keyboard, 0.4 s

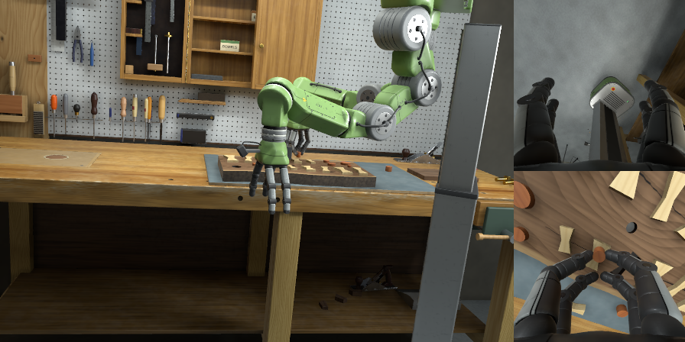R 186 348 1997, 0 100 2, -79 1 -62, 14, tips 19 -15 146, 18 15 146, -18 9 144, -18 -9 144. L 55 333 1186, 1 100 0, -32 0 95, 126, tips 18 74 147, 18 -74 147, -18 -74 147, -18 74 147. Base. Camera 1315, 2 22 98, 100 -8 0

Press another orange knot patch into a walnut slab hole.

R> a22 f8 s52 q6 x13
